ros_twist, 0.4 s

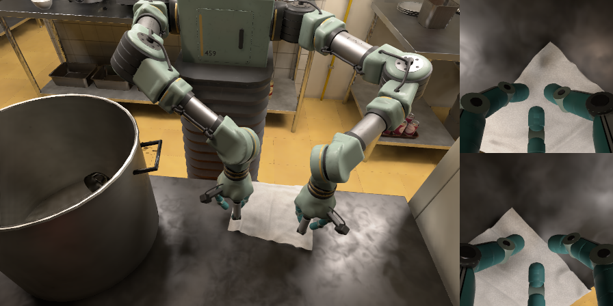R 503 71 38, 0 0 -100, -98 -21 0, 29, tips 0 -23 147, 19 11 146, -19 11 147. L 536 266 40, -1 0 -100, 87 -50 -1, 19, tips 0 18 147, 15 -9 147, -15 -9 146. Camera 960 82 693, -72 -4 -70, -9 100 3

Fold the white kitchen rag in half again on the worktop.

right_twist: {linear: {x: 0.024, y: 0.000, z: -0.049}, angular: {x: 0.00, y: 0.00, z: 0.00}}
right_gripper: {position: 0.030}
right_thumb: {thumb_x: 0.000, thumb_y: 0.000, thumb_z: 0.000}
right_index: {index_x: 0.000, index_y: 0.000, index_z: 0.000}
right_middle: {middle_x: 0.000, middle_y: 0.000, middle_z: 0.000}
left_twist: {linear: {x: 0.035, y: -0.001, z: -0.055}, angular: {x: 0.00, y: 0.00, z: 0.00}}
left_gripper: {position: 0.019}
left_thumb: {thumb_x: 0.000, thumb_y: 0.000, thumb_z: 0.000}
left_index: {index_x: 0.000, index_y: 0.000, index_z: 0.000}
left_middle: {middle_x: 0.000, middle_y: 0.000, middle_z: 0.000}
